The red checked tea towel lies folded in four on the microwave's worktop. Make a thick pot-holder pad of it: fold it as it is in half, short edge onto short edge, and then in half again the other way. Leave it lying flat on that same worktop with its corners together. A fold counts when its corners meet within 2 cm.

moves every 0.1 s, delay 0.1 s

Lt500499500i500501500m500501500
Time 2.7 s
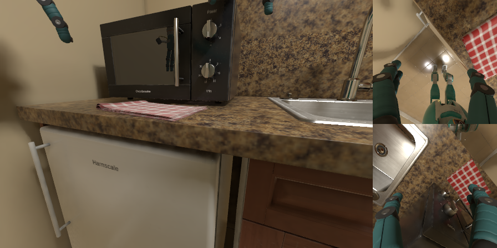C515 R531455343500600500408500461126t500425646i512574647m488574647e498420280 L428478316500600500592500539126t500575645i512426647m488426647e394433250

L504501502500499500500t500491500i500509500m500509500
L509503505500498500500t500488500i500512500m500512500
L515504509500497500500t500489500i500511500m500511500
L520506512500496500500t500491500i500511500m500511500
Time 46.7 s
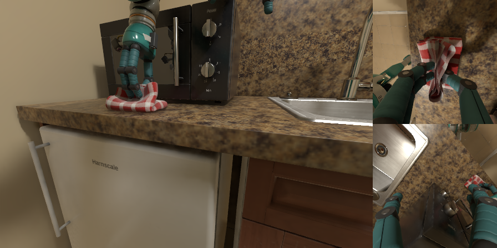C515 R531455343500600500408500461126t500425646i512574647m488574647e498420280 L471504339491597477536524590003t500513647i512493648m488494648e461456279

L500501500
hold
hold
hold
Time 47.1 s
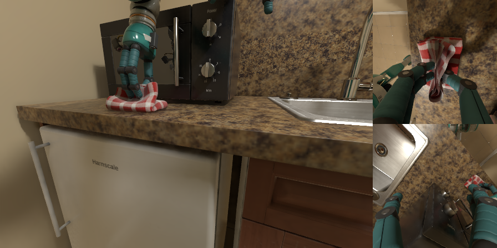C515 R531455343500600500408500461126t500425646i512574647m488574647e498420280 L471504339491597477536524590003t500513647i512493648m488494648e461457279

L498495498501500499500
L497490494502500499500
L494486491503500498500
L495482487504500498500
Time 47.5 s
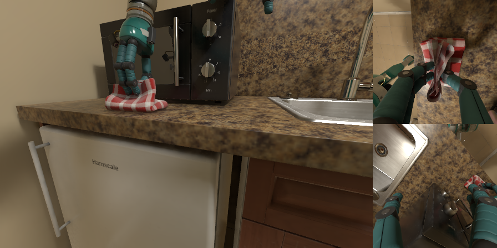C515 R531455343500600500408500461126t500425646i512574647m488574647e498419280 L470501337491597479536522590003t500513647i512493648m488494648e451451279

L494478484507500497500
L493477483510500496500
L493478483511500495500
L495479486511500494500
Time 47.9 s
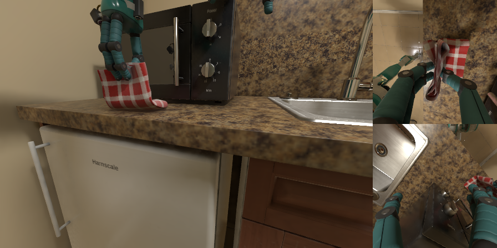C515 R531455343500600500408500461126t500425646i512574647m488574647e498419280 L467492331496600491537510593003t500513647i512493648m488494648e431438274

L497483491510500495500
L498490495506501497500
hold
L500500500
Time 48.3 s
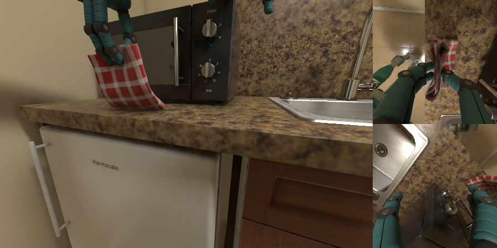C515 R531455343500600500408500461126t500425646i512574647m488574647e498419280 L466486328502600504538496593003t500513647i512493648m488494648e419432267

hold
L501501501498500501500
L502503504493499503500
L503506508488499505500
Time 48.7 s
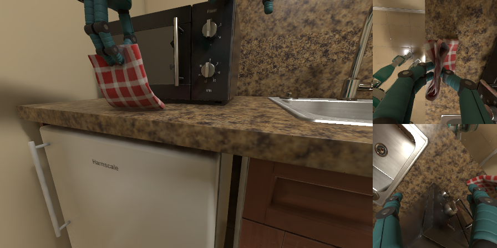C515 R531455343500600500408500461126t500425646i512574647m488574647e498420280 L466486328501600501538499593003t500513647i512493648m488494648e419432268

L504509511486500506500
L504513512486500506500
L504517511489500505500
L504521510494500503500
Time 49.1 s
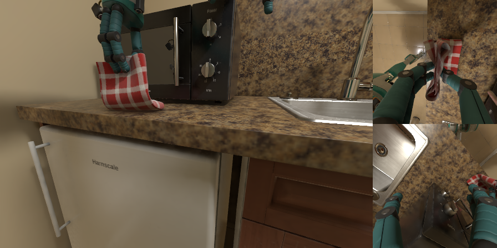C515 R531455343500600500408500461126t500425646i512574647m488574647e498420280 L468491332493598481536521591003t500513647i512493648m488494648e436439275

L504523510
L504524510
L503522510
L503517508
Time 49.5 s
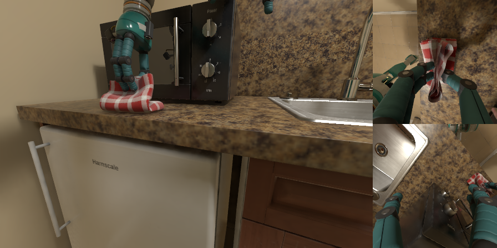C515 R531455343500600500408500461126t500425646i512574647m488574647e498420280 L469501336491597477536524590003t500513647i512493648m488494648e448449279

L502509504
hold
hold
hold
L500502502501500500500t500487495i500509496m500508497
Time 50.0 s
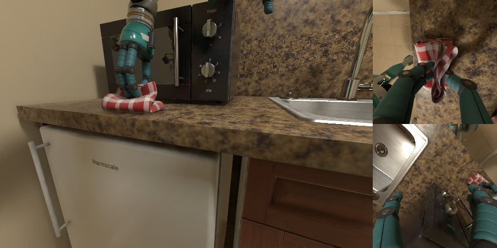C515 R531455343500600500408500461126t500425646i512574647m488574647e498420280 L470504338491597478536524590003t500514647i512493648m488494647e452452280

L501502503503500499500t500499498i500497499m500495500
L501502503505500498500t500519500i500482500m500481501
L500501502505500498500t500531498i500467499m500467500
L501501502504500498500t500532498i500468499m500468499
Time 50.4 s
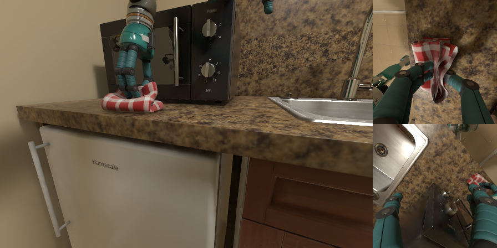C515 R531455343500600500408500461126t500425646i512574647m488574647e498420280 L470505339493598482536519591019t500521647i512486648m488485648e448451280

L502502503504500498500t500520498i500477499m500477499
L501503503505500498500t500508499i500483498m500485498
L500503502505500498500i500492499m500493499
L501502502504500498500
